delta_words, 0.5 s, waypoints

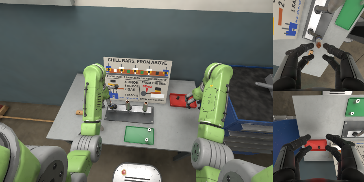R 324 621 342, 0 100 0, -100 0 8, 40, tips 18 -28 147, 18 28 147, -18 28 146, -18 -28 146. L -184 664 382, 0 100 0, 27 0 -96, 23, tips 19 20 146, 18 -20 146, -18 -20 147, -18 20 147. Base. Head 5 55. Camera 1645, 0 82 57, 100 0 0

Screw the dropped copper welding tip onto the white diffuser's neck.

R right 0t500500500i500500500m500500500r500500500 L right 2 near 3 ccw 14t500500500i500501500m500500500r500500500 B500500500 E500500
